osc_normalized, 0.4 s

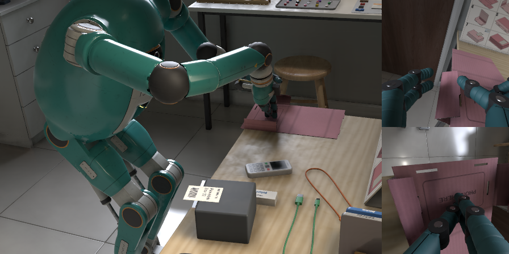R 515 2 17, 0 35 -93, 0 93 35, 0, tips 0 21 144, 12 23 158, -12 22 157. L 491 146 54, 93 3 -38, 11 -97 19, 37, tips 0 28 145, 12 -27 147, -12 -27 147. Base. Camera 915 -1310 725, -39 79 -47, 91 41 -8

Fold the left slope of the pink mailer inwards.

[0.000, 0.000, 0.000, 0.000, 0.000, 0.000, 1.00, 0.000, 0.000, 0.000, 0.000, 0.000, 0.000, 0.000, 0.000, 0.000, -0.011, 0.009, -0.040, -0.297, -0.011, 0.128, 0.41, 0.000, 0.000, 0.000, 0.000, 0.000, 0.000, 0.000, 0.000, 0.000, 0.000, 0.000, 0.000]
